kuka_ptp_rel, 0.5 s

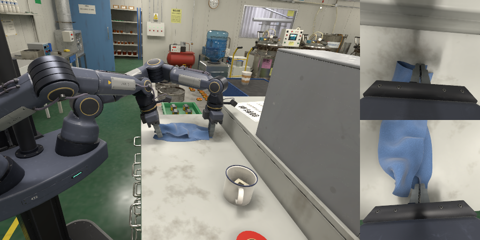R joints -53 76 35 61 -59 62 54, 303 374 17, 24 24 -94, 70 -72 0, 3. L joints 69 53 74 70 -70 89 -140, 468 535 14, 0 0 -100, 70 -72 0, 3. Torso joints 575. Camera 790 -213 456, -50 75 -43, 82 57 6

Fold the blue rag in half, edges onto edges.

R: PTP_REL {A1 -2.39, A2 -2.81, A3 4.34, A4 -11.22, A5 6.98, A6 12.64, A7 -9.43}
R: GRIP(5.0)
L: PTP_REL {A1 -0.67, A2 -7.34, A3 2.81, A4 -4.75, A5 3.73, A6 8.65, A7 -2.09}
L: GRIP(3.9)
SET_torso({t1 1.7})
